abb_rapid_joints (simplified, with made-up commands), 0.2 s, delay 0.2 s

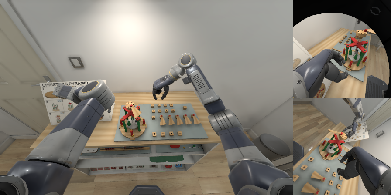R joints 19 74 -43 65 84 -101 -52, 541 -71 237, 0 0 -100, -4 100 0, 10, tips 15 29 124, 15 65 126, 6 44 75, -10 40 66, -21 39 60. L joints -3 92 108 64 -69 -115 -87, 497 255 153, -43 -44 -79, -72 70 0, 28, tips 15 -25 125, 24 -69 125, 7 -68 126, -10 -40 66, -22 -39 60. Torso joints 633. Base. Camera 119 0 621, 74 1 -67, 1 -100 0
T_ROB_R: MoveAbsJ [18.8,74.1,-43.2,65.4,84.3,-101.2,-51.7], v10, fine, tool0;
T_ROB_R: g_MoveTo 10.3;
T_ROB_R: Set_thumb [14.6,29.3,124.3];
T_ROB_R: Set_index [15.4,65.3,125.7];
T_ROB_R: Set_middle [6.4,43.8,74.5];
T_ROB_R: Set_ring [-10.0,40.0,65.9];
T_ROB_R: Set_little [-21.4,39.3,59.9];
T_ROB_L: MoveAbsJ [-2.8,92.1,108.3,63.7,-68.6,-115.4,-87.3], v10, fine, tool0;
T_ROB_L: g_MoveTo 28.4;
T_ROB_L: Set_thumb [15.2,-25.1,124.8];
T_ROB_L: Set_index [24.2,-68.6,125.3];
T_ROB_L: Set_middle [6.6,-68.3,125.7];
T_ROB_L: Set_ring [-9.6,-40.1,66.1];
T_ROB_L: Set_little [-21.5,-39.4,59.6];
Set_torso [633.5];
Set_base [0.0,0.0,0.0];

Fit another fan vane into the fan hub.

T_ROB_R: MoveAbsJ [21.4,66.3,-45.2,63.0,80.0,-97.2,-61.0], v300, fine, tool0;
T_ROB_R: g_MoveTo 10.0;
T_ROB_R: Set_thumb [14.7,29.1,124.3];
T_ROB_R: Set_index [15.3,65.6,125.8];
T_ROB_R: Set_middle [6.4,43.8,74.4];
T_ROB_R: Set_ring [-10.1,40.1,65.1];
T_ROB_R: Set_little [-21.2,39.3,59.9];
T_ROB_L: MoveAbsJ [-2.8,92.1,108.3,63.8,-68.6,-115.4,-87.4], v10, fine, tool0;
T_ROB_L: g_MoveTo 28.5;
T_ROB_L: Set_thumb [15.4,-25.2,124.8];
T_ROB_L: Set_ring [-9.7,-40.1,66.2];
T_ROB_L: Set_little [-21.2,-39.4,59.0];
